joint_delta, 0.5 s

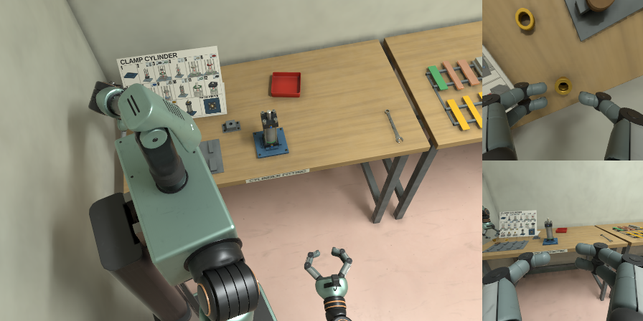R joints -18 18 95 111 -69 -14, 383 -116 1083, 34 94 -3, 94 -34 0, 34, tips 0 -26 129, 12 25 131, -12 25 131. L joints -51 56 39 126 -41 -39, -49 725 894, 0 0 -100, -70 -71 0, 42, tips 0 31 129, 12 -29 131, -12 -29 131. Torso joints 943. Base. Camera 68 -492 2317, 14 53 -84, 92 -39 -9

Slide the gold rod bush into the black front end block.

R500500500500500500501t500500500i500500500m500500500 L539485464473487489500t500500500i500500500m500500500
